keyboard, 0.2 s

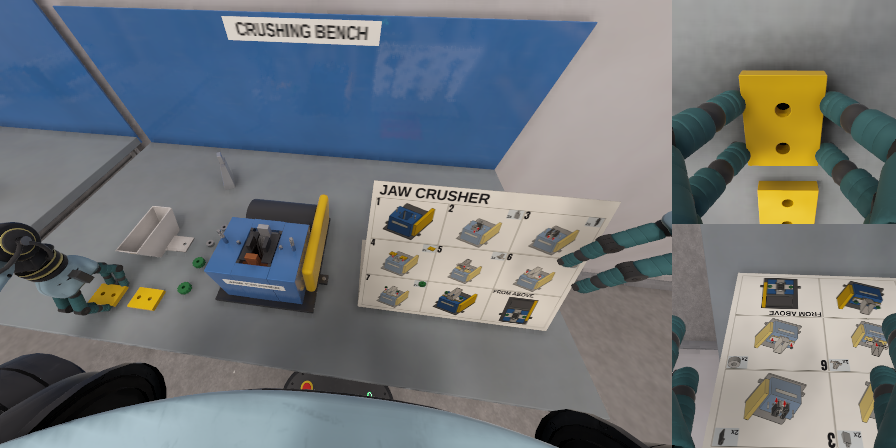R 387 275 124, 0 100 0, -100 0 9, 112, tips 19 -66 131, 19 66 131, -19 66 131, -19 -66 131. L -547 527 194, 0 100 0, 13 0 99, 42, tips 18 28 130, 19 -30 131, -19 -30 131, -19 29 131. Camera 546, 0 79 61, 100 0 0

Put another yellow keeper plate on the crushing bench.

L> f2 s1 x15
